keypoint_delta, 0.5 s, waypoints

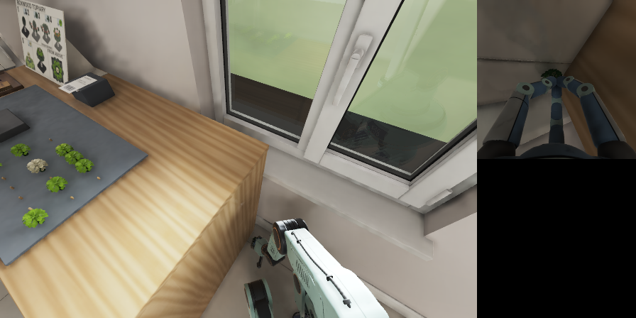R 103 1201 357, -27 84 48, -64 -52 56, 0, tips 0 -8 147, 7 4 148, -7 5 148. Base. Head -12 50. Camera 1250, 0 77 64, 100 0 0

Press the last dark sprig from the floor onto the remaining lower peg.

R501496499505503496497497504t500497499i503502499m497501498 B500500500
